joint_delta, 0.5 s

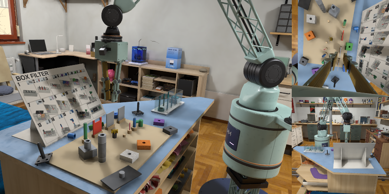R joints -2 33 105 0 43 -53, 769 28 168, 0 0 -100, 82 -57 0, 27. Torso joints 31. Base. Camera 751 1014 465, -14 -95 -29, -99 13 6

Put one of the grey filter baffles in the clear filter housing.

R500519508501473500500 B500500500
